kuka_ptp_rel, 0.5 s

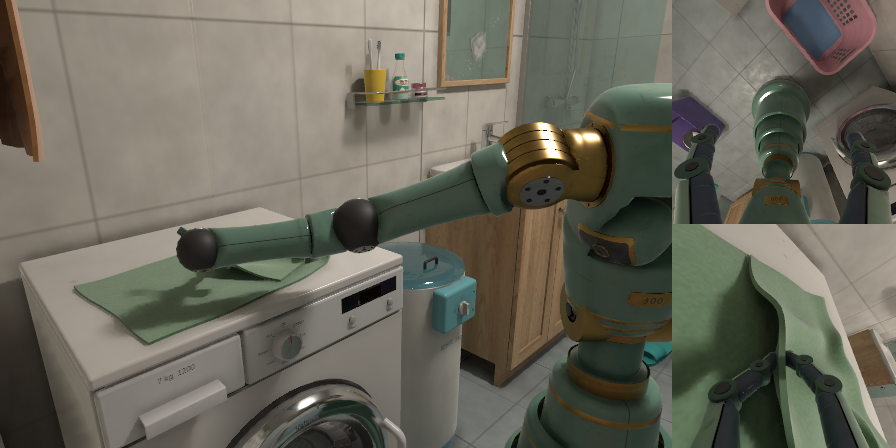R joints -27 60 66 45 -13 -100 131, -93 -685 889, -90 -16 -40, -42 54 73, 0, tips 0 -7 97, 0 3 98. L joints 100 18 -69 102 -82 111 -4, 358 -4 1022, 0 0 -100, 0 -100 0, 83, tips 0 50 96, 0 -49 97. Torso joints 311. Camera 711 -394 1204, -95 -8 -30, -7 100 -3

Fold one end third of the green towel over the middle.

R: PTP_REL {A1 -0.17, A2 -0.50, A3 -0.34, A4 0.96, A5 0.06, A6 0.15, A7 -0.58}
